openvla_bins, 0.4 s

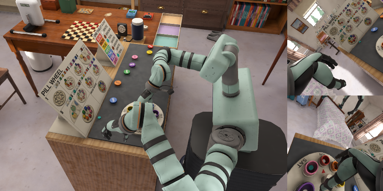R 1 72 1033, -1 70 72, -82 41 -41, 56, tips 13 -7 104, 14 86 105, 5 38 80. L -95 151 790, 0 70 72, 96 21 -20, 45, tips 13 -11 105, 18 -69 106, 3 -68 105. Camera 881, 1 -70 -72

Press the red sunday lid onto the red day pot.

128 128 128 128 128 128 255 128 127 128 129 129 128 128 153 134 128 128 128 128 128 128 144 128 128 128 128 128 128 128 128 128
